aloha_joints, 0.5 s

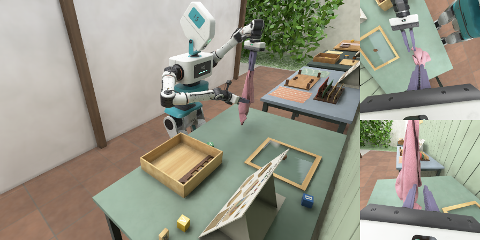R joints 77 51 -83 111 107 -24 -29, 499 5 232, 30 88 -38, 95 -32 0, 24. L joints 134 10 -108 60 132 -105 -61, 477 74 427, 0 0 -100, -95 33 0, 3. Torso joints 359. Base. Camera 1051 -1226 801, -60 64 -48, 74 67 -3
[2.346, 0.177, -1.885, 1.039, 2.304, -1.835, -1.064, 0.03, 1.337, 0.892, -1.457, 1.943, 1.873, -0.426, -0.500, 0.19, 0.359, 0.000, 0.000, 0.000]

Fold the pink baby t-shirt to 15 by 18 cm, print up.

[2.344, 0.182, -1.886, 1.050, 2.303, -1.827, -1.059, 0.01, 1.351, 0.808, -1.504, 1.891, 1.804, -0.383, -0.438, 0.19, 0.362, 0.000, 0.000, 0.000]
